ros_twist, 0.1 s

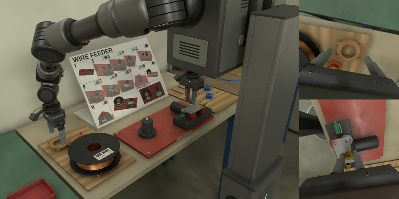R 317 -192 117, 0 0 -100, 100 3 0, 26. L 573 373 57, 0 0 -100, 100 -3 0, 102. Base. Camera -414 755 731, 65 -61 -46, -69 -73 -1

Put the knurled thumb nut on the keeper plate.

right_twist: {linear: {x: 0.000, y: -0.005, z: -0.011}, angular: {x: 0.00, y: 0.01, z: 0.29}}
right_gripper: {position: 0.000}
left_twist: {linear: {x: 0.000, y: 0.000, z: 0.000}, angular: {x: 0.00, y: 0.00, z: 0.00}}
left_gripper: {position: 0.102}
cmd_vel: {linear: {x: 0.000, y: 0.000}, angular: {z: 0.00}}
